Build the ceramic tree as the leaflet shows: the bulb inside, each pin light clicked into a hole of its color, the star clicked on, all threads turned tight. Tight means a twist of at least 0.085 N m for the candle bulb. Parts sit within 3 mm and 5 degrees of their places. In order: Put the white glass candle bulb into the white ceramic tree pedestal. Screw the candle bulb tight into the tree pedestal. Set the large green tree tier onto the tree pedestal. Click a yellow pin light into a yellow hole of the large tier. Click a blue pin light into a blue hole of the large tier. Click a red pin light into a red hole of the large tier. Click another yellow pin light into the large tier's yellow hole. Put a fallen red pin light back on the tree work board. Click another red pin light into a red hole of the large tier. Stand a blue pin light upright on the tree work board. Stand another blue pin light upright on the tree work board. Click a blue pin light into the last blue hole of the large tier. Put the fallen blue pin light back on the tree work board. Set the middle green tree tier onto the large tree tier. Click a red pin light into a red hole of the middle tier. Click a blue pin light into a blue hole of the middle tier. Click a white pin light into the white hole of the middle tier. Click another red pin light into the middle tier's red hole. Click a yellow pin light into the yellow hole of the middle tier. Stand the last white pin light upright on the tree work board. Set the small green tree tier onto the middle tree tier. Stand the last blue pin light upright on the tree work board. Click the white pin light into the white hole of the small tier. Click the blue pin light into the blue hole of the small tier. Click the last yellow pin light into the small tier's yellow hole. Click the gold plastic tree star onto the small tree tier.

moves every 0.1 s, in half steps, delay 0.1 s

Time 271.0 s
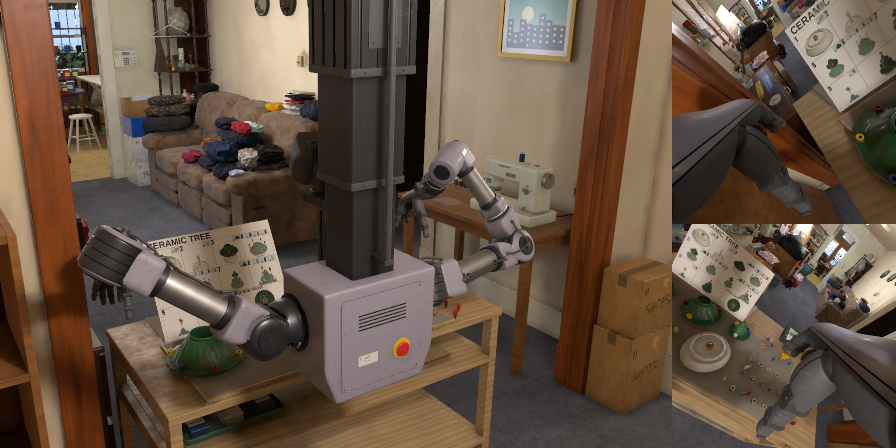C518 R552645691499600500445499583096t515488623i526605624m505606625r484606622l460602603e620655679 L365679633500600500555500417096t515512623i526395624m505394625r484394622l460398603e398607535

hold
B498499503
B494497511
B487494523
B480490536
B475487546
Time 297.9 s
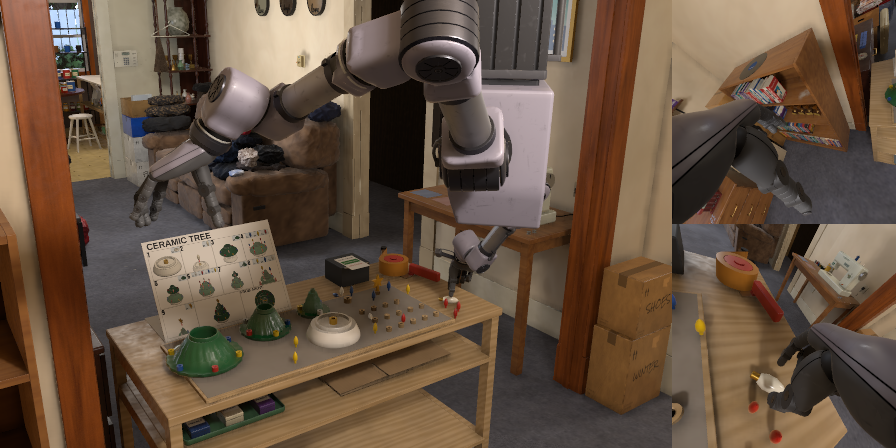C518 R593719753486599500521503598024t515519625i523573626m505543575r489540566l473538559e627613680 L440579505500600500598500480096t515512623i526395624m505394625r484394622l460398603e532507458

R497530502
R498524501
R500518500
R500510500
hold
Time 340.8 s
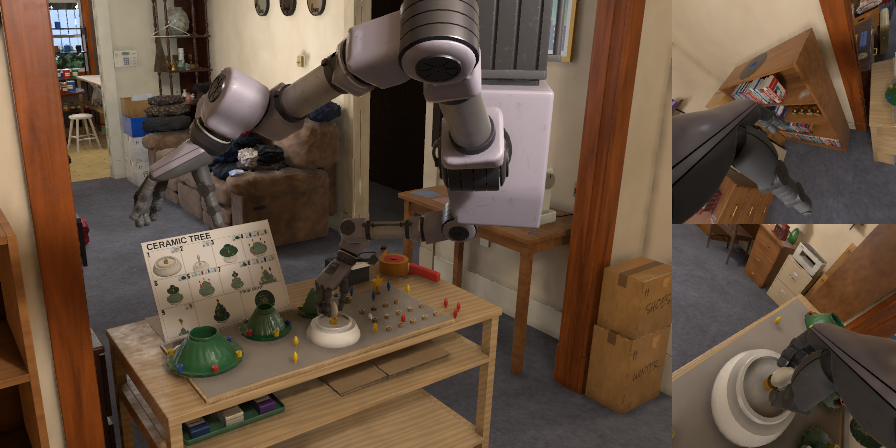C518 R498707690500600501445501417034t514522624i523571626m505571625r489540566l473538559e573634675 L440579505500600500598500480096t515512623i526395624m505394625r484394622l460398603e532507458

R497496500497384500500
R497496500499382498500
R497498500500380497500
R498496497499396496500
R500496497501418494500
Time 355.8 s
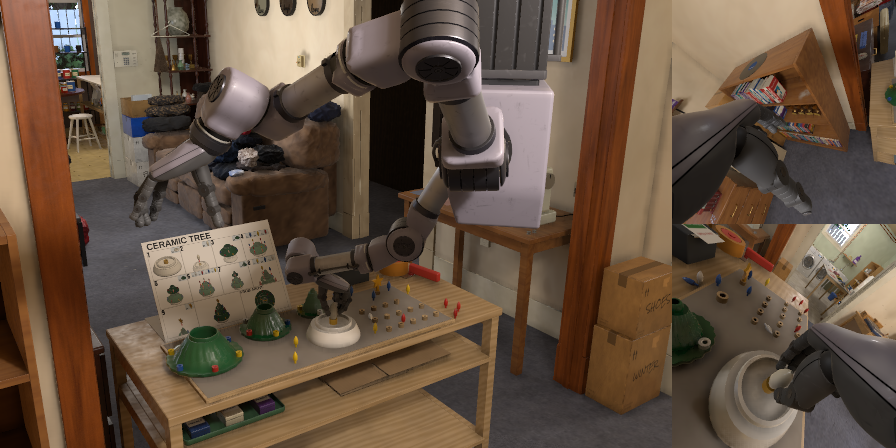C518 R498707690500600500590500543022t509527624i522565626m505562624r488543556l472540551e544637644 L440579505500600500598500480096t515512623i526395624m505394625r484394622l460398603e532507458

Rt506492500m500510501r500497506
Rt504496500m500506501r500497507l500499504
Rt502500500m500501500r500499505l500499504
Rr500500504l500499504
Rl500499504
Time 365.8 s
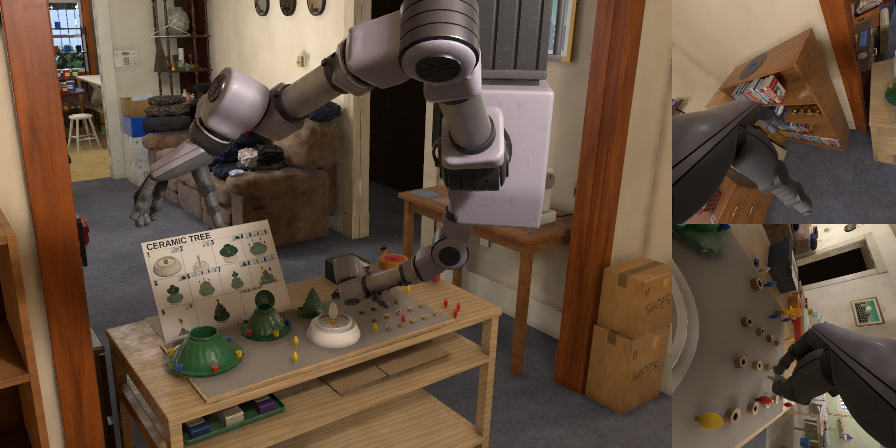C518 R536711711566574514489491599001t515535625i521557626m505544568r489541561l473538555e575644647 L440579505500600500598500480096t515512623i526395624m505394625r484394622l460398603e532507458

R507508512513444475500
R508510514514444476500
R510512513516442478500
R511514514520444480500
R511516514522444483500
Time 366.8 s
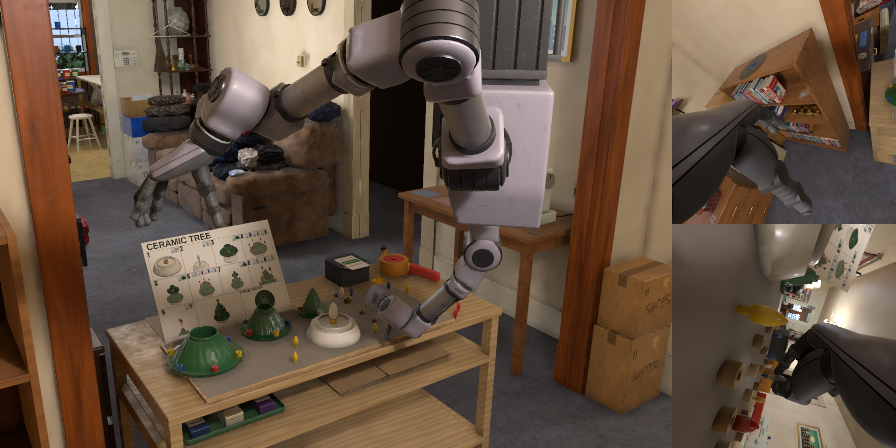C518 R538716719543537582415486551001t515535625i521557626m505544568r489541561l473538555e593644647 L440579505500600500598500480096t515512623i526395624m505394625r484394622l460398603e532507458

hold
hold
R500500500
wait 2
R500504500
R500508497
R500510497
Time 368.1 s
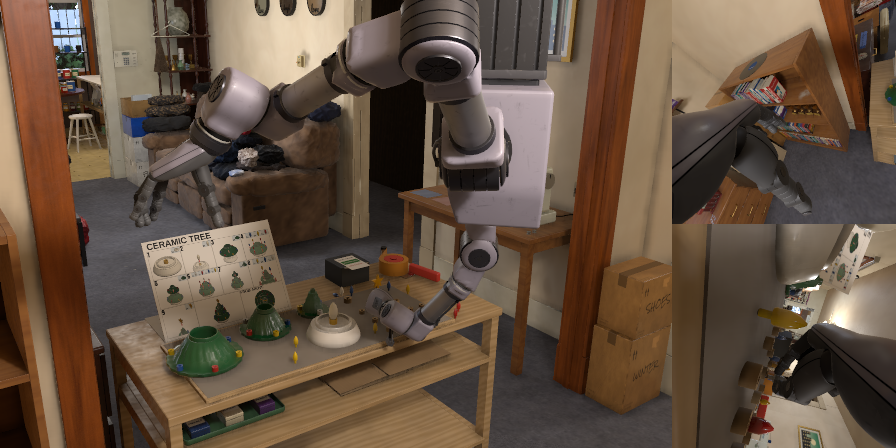C518 R539719718543538582415486551001t515535625i521557626m505544568r489541561l473538555e590644646 L440579505500600500598500480096t515512623i526395624m505394625r484394622l460398603e532507458

hold
hold
hold
R500504497
R499506496
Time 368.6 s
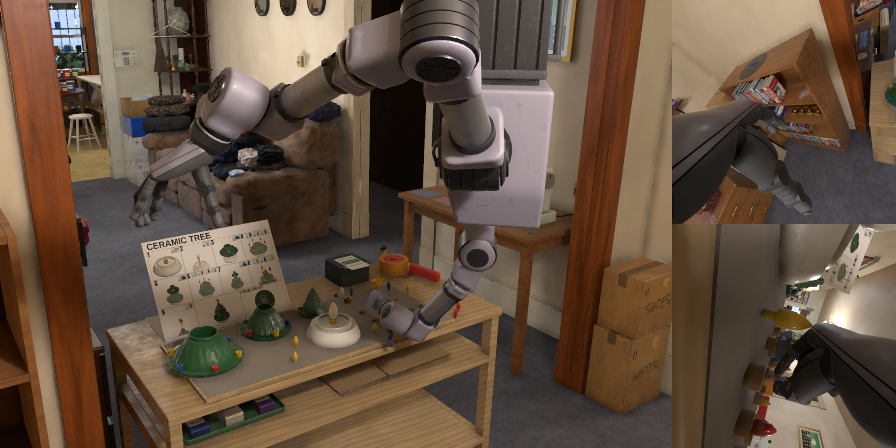C518 R538720718543538582415486551000t514535625i521557626m505544568r489541561l473538555e589644647 L440579505500600500598500480096t515512623i526395624m505394625r484394622l460398603e532507458

Rt504505498
R501504494
hold
hold
hold
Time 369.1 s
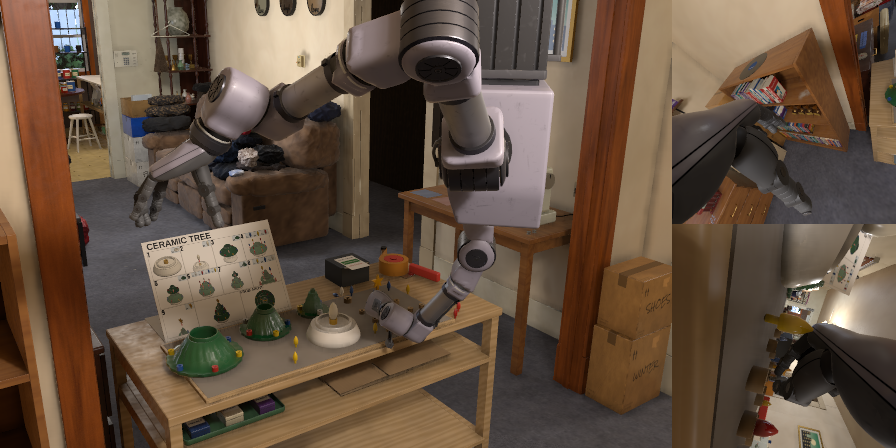C518 R538720718543538582415486551000t515536624i521556626m505544568r489541561l473538555e588644646 L440579505500600500598500480096t515512623i526395624m505394625r484394622l460398603e532507458

Rt502504500i500496499
Rt500501500i500499500
Rt500499500i500501500
hold
Rt500495500i501505500m500500502r500500502l500500501
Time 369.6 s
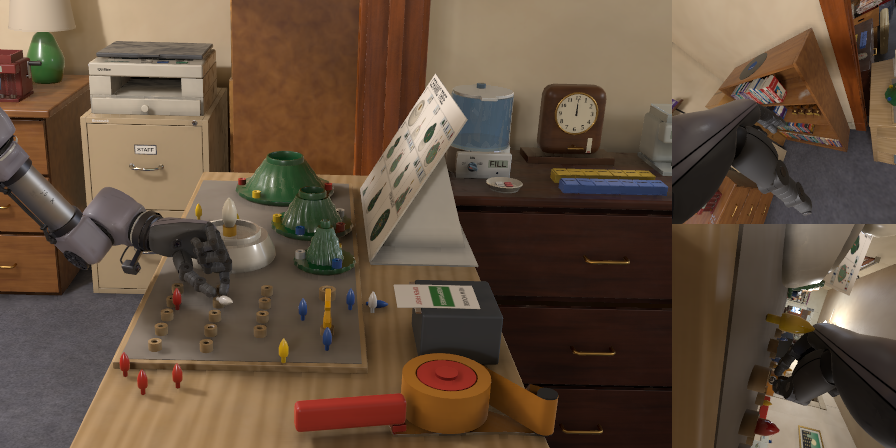C520 R456635547545538419589486543000t515536624i521556626m505544568r489541561l473538555e369559544 L332494746500600500429500429096t515512623i526395624m505394625r484394622l460398603e243422695

Rt500492500i501508500m500500504r500499503l500499503
Rt500491500i501508500m500500505r500499504
Rt500495500l500499503
Rm500500502r500500502
hold
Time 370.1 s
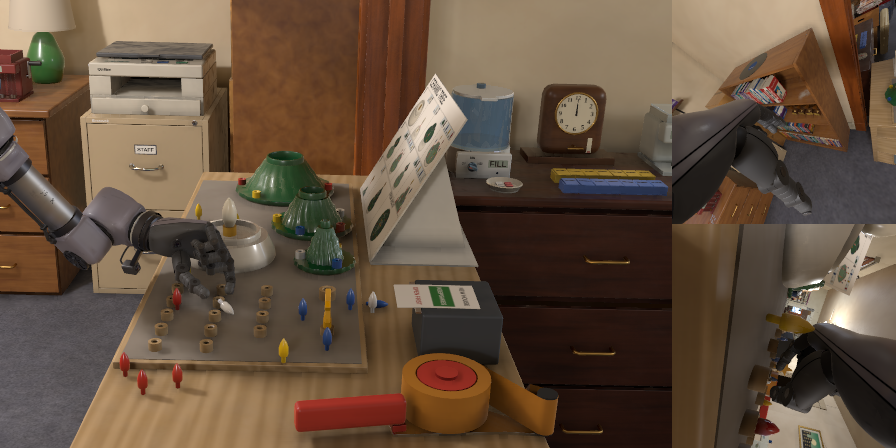C520 R456635547545538419589486543013t515527624i522566626m505544573r489540565l473537559e369559544 L332493746500600500429500429096t515512623i526395624m505394625r484394622l460398603e243421695

R500498500m500500501
R499482502
R503462503504502501500
R513444513515504507500
R525432527525504513500
R538434551534506518500
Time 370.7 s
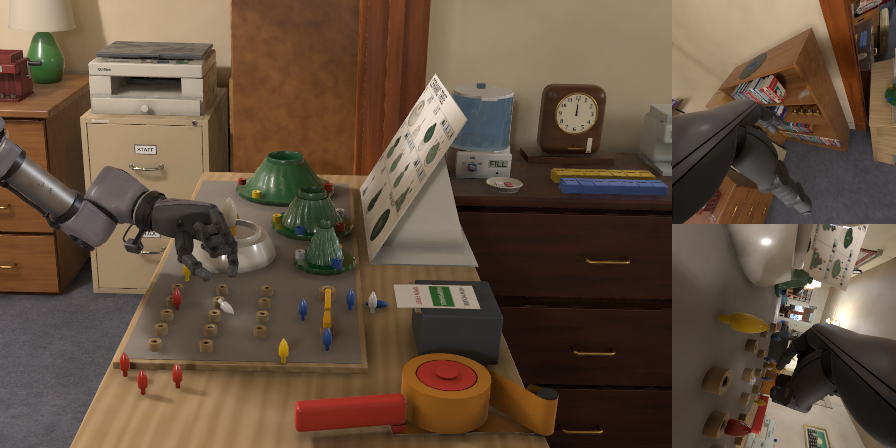C520 R458625550541548422591487540013t515527624i522566626m505544574r489540566l473537559e364557538 L332494746500600500429500429096t515512623i526395624m505394625r484394622l460398603e243422695

R547442573542508520500
R551458593545510522500
R546472606550510521500
R535488615550510521500
R522496617552510522500
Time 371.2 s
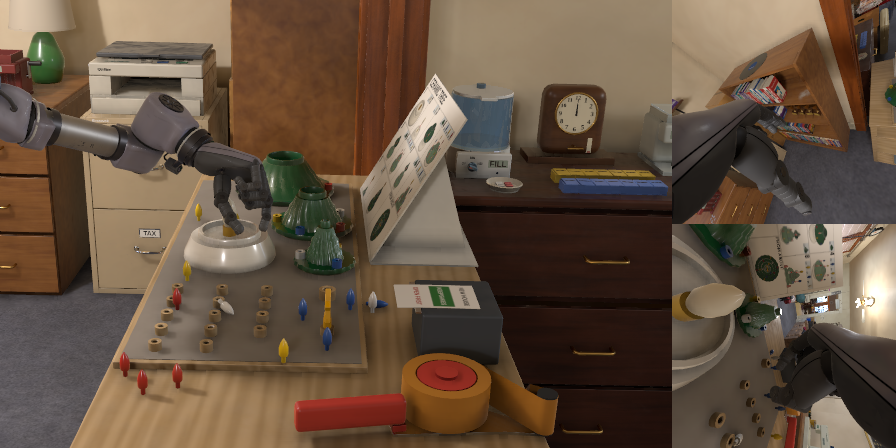C520 R468617572525579444595490529013t515527624i522566626m505544574r489540566l473537559e370558544 L332493746500600500429500429096t515512623i526395624m505394625r484394622l460398603e243422695

R509498617552510520500
R497498615551510517500
R486498611549510517500
R480500603545508515500
R476502583538506513500
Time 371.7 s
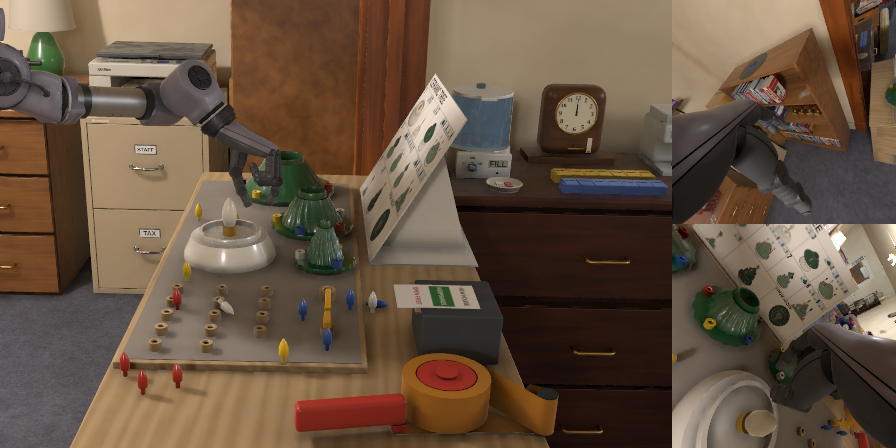C520 R468617603507598483599496517013t515527624i522566626m505544574r489540566l473537559e375559559 L332493746500600500429500429096t515512623i526395624m505394625r484394622l460398603e243421695

R477504562529506508500
R484502535518504504500
hold
R500500500
hold
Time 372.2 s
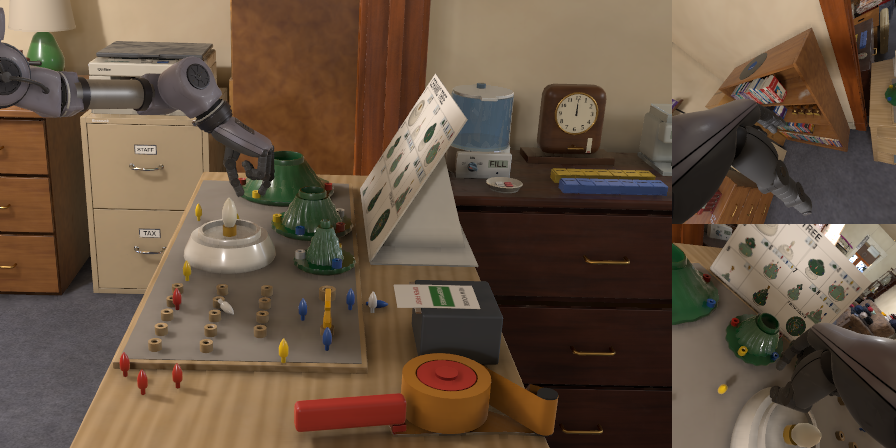C520 R464617615501600500599499513013t515527624i522566626m505544574r489540566l473537559e373559565 L332494746500600500429500429096t515512623i526395624m505394625r484394622l460398603e243421695

R499500504t500498501i500502500
R499498521t500495501i501505500
R499496542t500492500i501509500
R498494556t500490500i501511500
R496496556t500488500i501511500
R497498535t500488500i501511500
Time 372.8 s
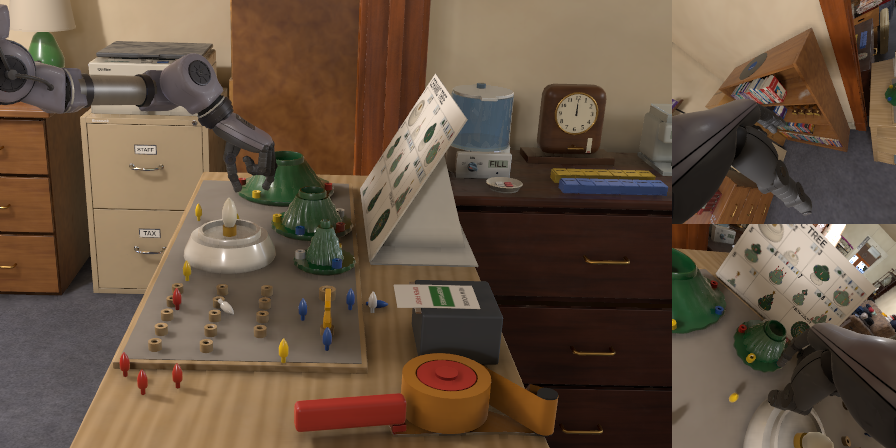C520 R463617624501600500599499513027t515518625i523576626m505544574r489540566l473537559e373558573 L332493746500600500429500429096t515512623i526395624m505394625r484394622l460398603e243421695

Rt500488500i501511500
Rt500488500i501511500
Rt500488500i501511500
Rt500491500i501509500 B501500501
R500500500 B503496510
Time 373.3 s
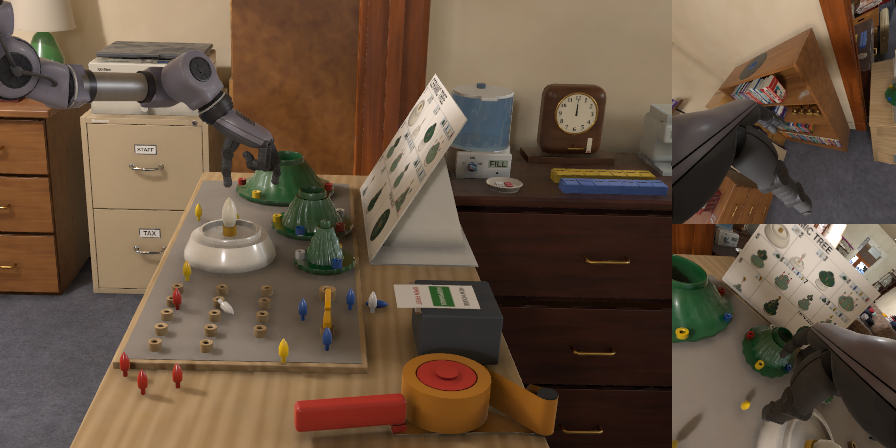C520 R463617627501600500599499513052t515501625i525592626m505544574r489540566l473537559e373558575 L332493746500600500429500429096t515512623i526395624m505394625r484394622l460398603e243421695

B508490527
B513484545
B517479558
B519477564
B518478559
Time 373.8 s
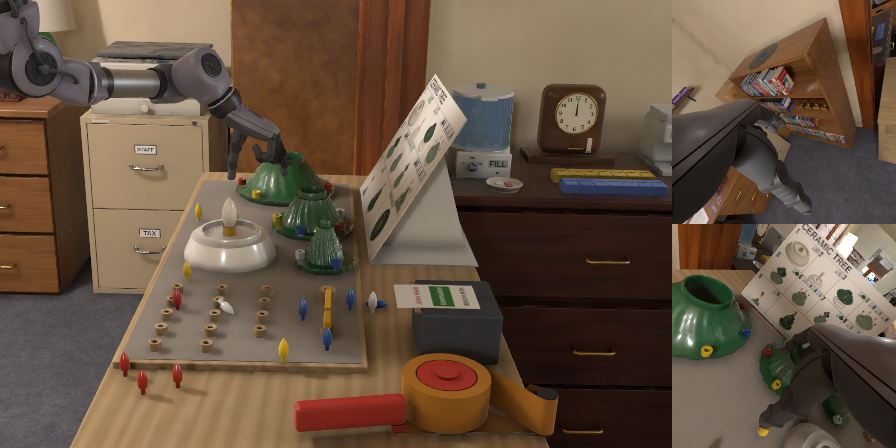C520 R465617643501600500597499524060t515496625i525597626m505544574r489540566l473537559e382558581 L322493747500600500438500422096t515512623i526395624m505394625r484394622l460398603e239422685

B514483548
B509488534
hold
hold
hold
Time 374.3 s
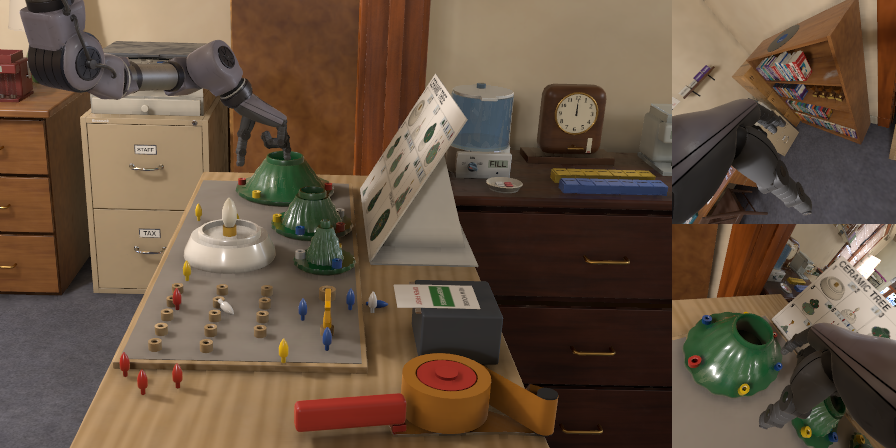C520 R466616664501600500592499539060t515496625i525597626m505544574r489540566l473537559e393558591 L309493745500600500450500413096t515512623i526395624m505394625r484394622l460398603e236422672

hold
hold
R501500503
R508498520
R516496541
R523494563
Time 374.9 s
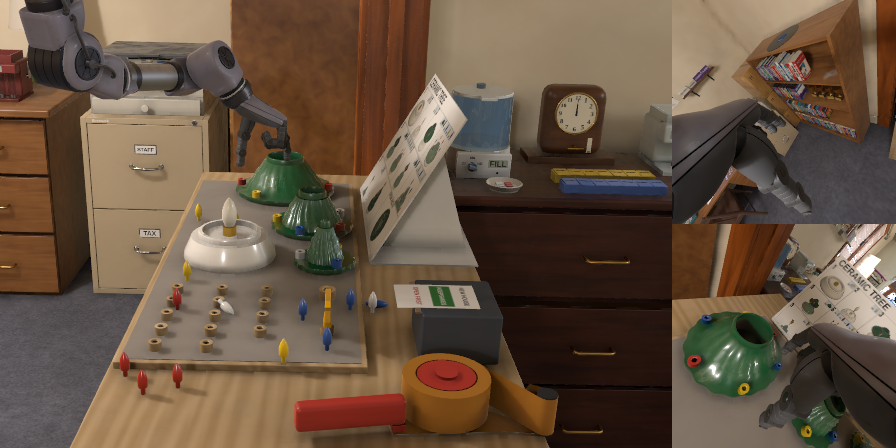C520 R467617665501600501592499538060t515496625i525597626m505544574r489540566l473537559e394558592 L309494745500600500450500413096t515512623i526395624m505394625r484394622l460398603e236422672

R527494570
R528494573
R525494570
R518500553
R512506534
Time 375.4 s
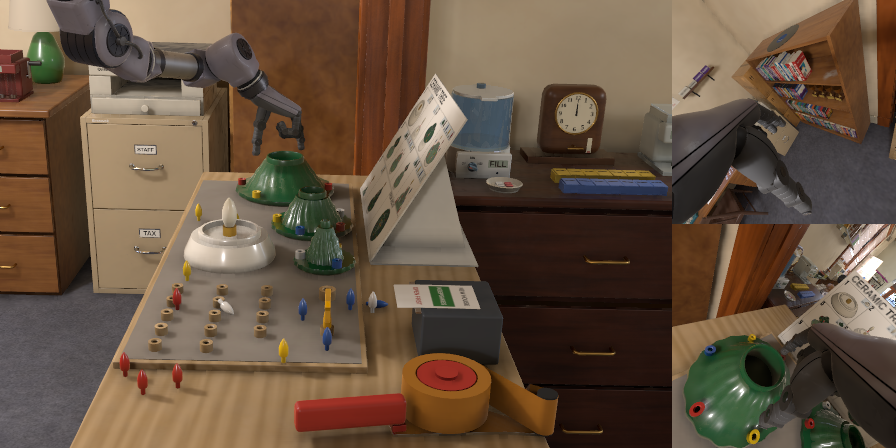C520 R474615684501600500592499538060t515496625i525597626m505544574r489540566l473537559e404548612 L309493745500600500450500413096t515512623i526395624m505394625r484394622l460398603e236422672

R506508515
hold
hold
hold
hold
hold
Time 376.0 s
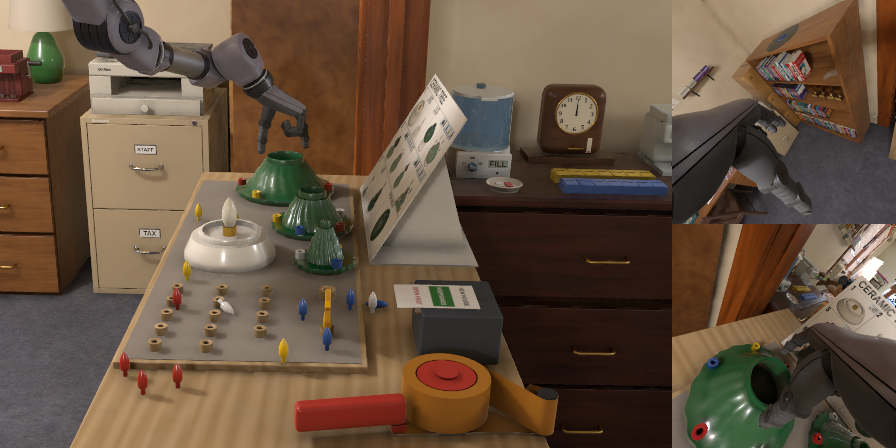C520 R475616687501600501592499538060t515496625i525597626m505544574r489540566l473537559e405547614 L309493745500600500450500413096t515512623i526395624m505394625r484394622l460398603e236422672

hold
R502512501500496500500
R506524502500494500500
R506524502
R503518503500498500500
R499512502
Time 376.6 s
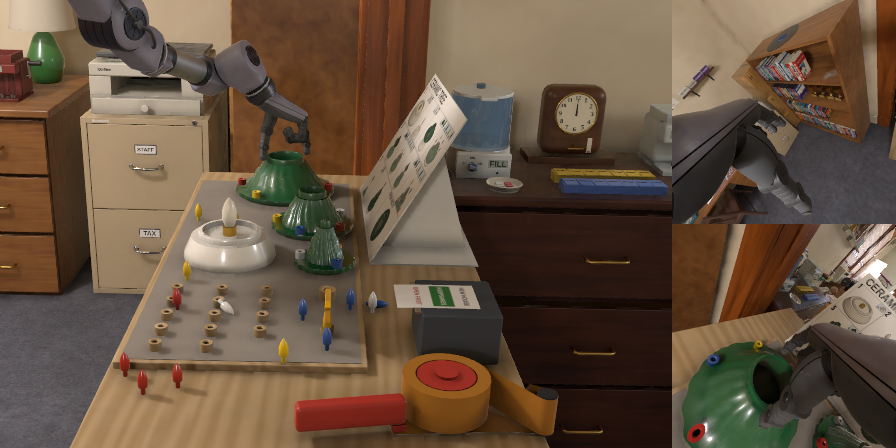C520 R476620688501600501591499541060t515496625i525597626m505544574r489540566l473537559e407545615 L309493745500600500450500413096t515512623i526395624m505394625r484394622l460398603e236422672

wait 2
Ri500499500
Rt500503500i500496500
hold
Rt500503500i500496500
Rt500503500i500496500
hold
Rt500503500i500496500
Ri500496500
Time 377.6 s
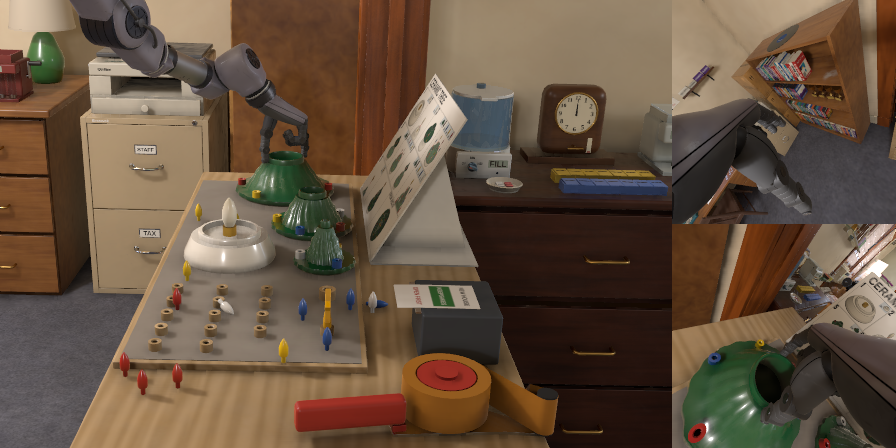C520 R476621688501600500591499541051t515501625i524590626m505544574r489540566l473537559e407545616 L309493745500600500450500413096t515512623i526395624m505394625r484394622l460398603e236422672

Rt500498500i500501500
R501504498t500503500i500497500m500500499l500500499
R501510498t500505500i500495500m500500497r500500497l500500498
Rl500500497
Rt500507500i499494500m500500497r500500497
R499502497t501508500i500494500m500500497r500500497l500500498
R499498497m500500497l500500498
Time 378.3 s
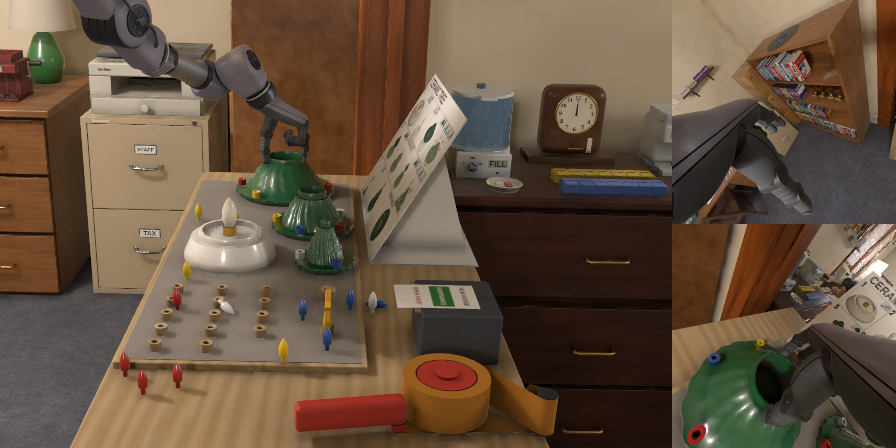C520 R476622688501600501591499541051t515500624i524588626m505544571r489540562l473537556e408544617 L309493745500600500450500413096t515512623i526395624m505394625r484394622l460398603e236422672

Rt500509501i499493500m500500497r500500497l500500498
hold
Rm500500497r500501498l500501499
hold
Rt500511500i499488500m500500499r500502499
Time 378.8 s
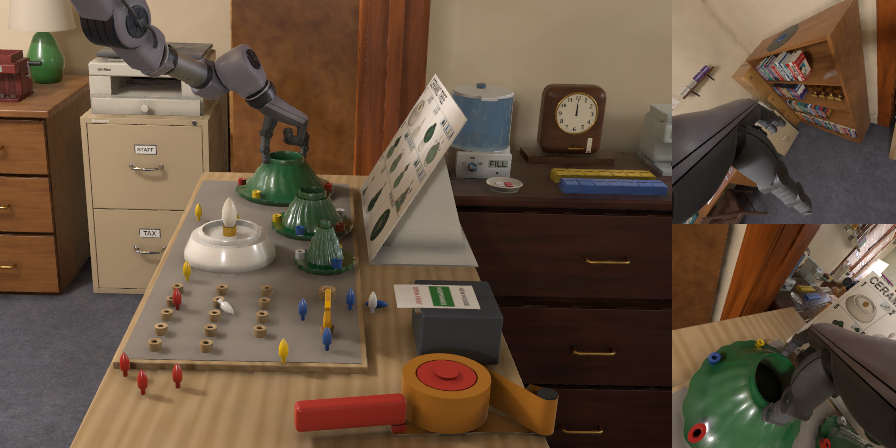C520 R476622688501600500591499541049t515502625i524589626m505544566r488541558l473538554e407545616 L309493745500600500450500413096t515512623i526395624m505394625r484394622l460398603e236422672

Rt501526498i498474497r500501500l500501500
Rt503542493i497458491l500501499
Rt504548490i496453487m500501499r500500499
Ri496453487m500501498r500501498l500501498
hold
Rm500500498l500501498
R503496499
R503492499
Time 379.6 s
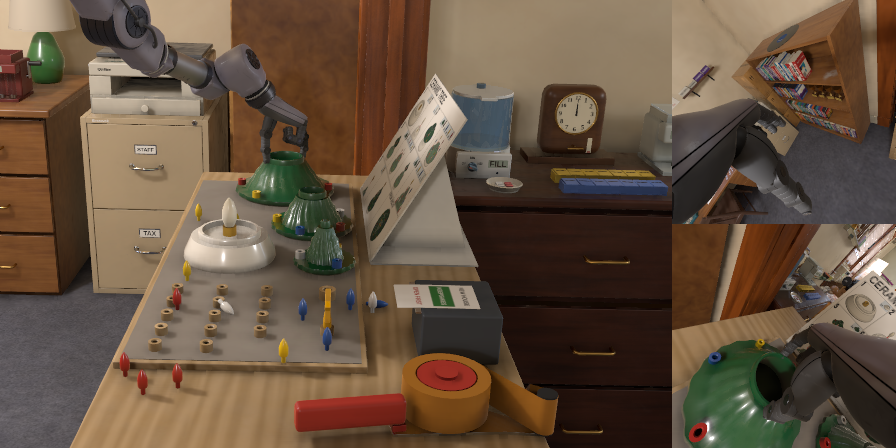C520 R475622688501600500591499541047t514505625i524588625m505545564r488543556l472540551e407545616 L309493745500600500450500413096t515512623i526395624m505394625r484394622l460398603e236422672

R504484499
R503476503
R503470505
R499468502t509546490i496452486r500500499
R499474502
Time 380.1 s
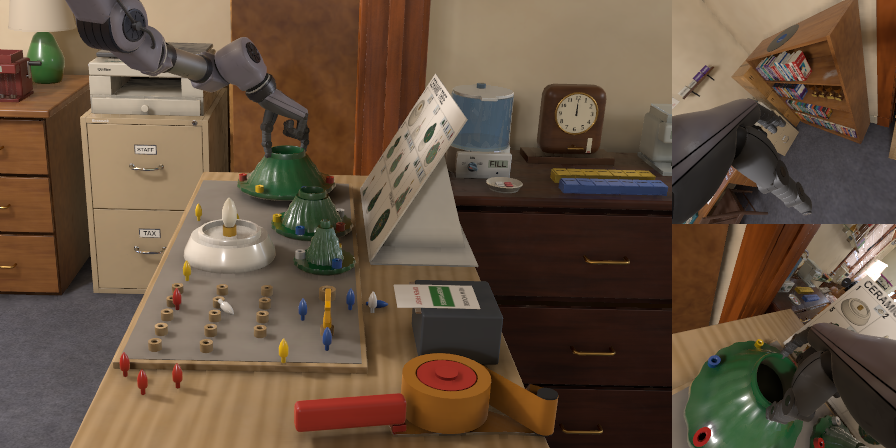C520 R476617687501600500591499541046t511505624i524588625m505545563r488543556l472540551e406546614 L309493745500600500450500413096t515512623i526395624m505394625r484394622l460398603e236421672

R501482503
hold
hold
hold
Rt509546490
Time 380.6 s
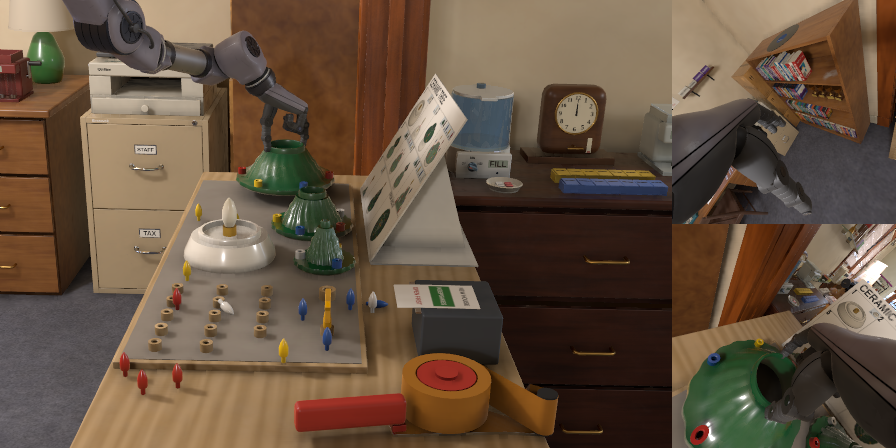C520 R476615687501600500591499541046t512505625i524588625m505545563r488543556l472540551e406547614 L309493745500600500450500413096t515512623i526395624m505394625r484394622l460398603e236421672

hold
R501494503
hold
hold
R502496501
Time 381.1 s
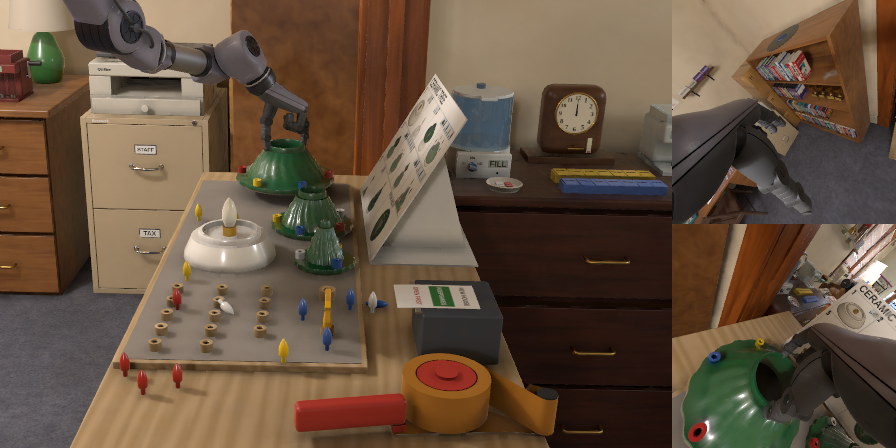C520 R476615688501600500591499541047t514505625i524588625m505545563r488543556l472540551e406547614 L309494745500600500450500413096t515512623i526395624m505394625r484394622l460398603e236421672

hold
hold
R501494503
R502490501
R502482501
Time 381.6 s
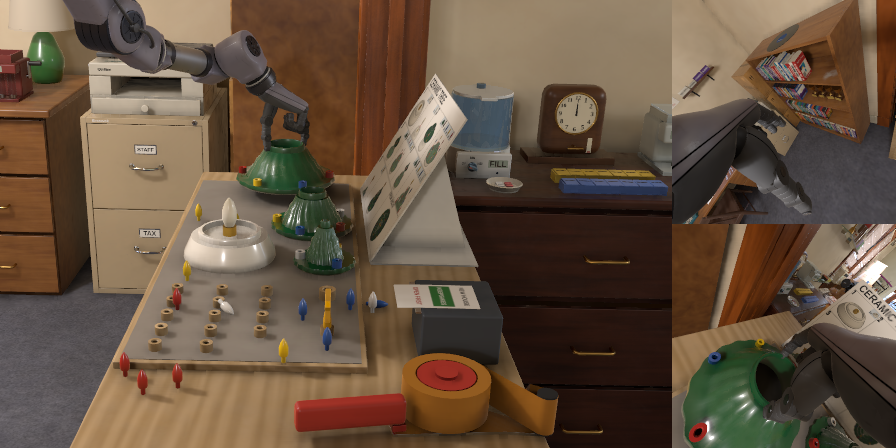C520 R476614688501600500591499541047t514505625i524588625m505545563r488543556l472540551e406547614 L309494745500600500450500413096t515512623i526395624m505394625r484394622l460398603e236422672

R501474498
R501464496
R503458491500498500500
R507454479
R509456467500498500500
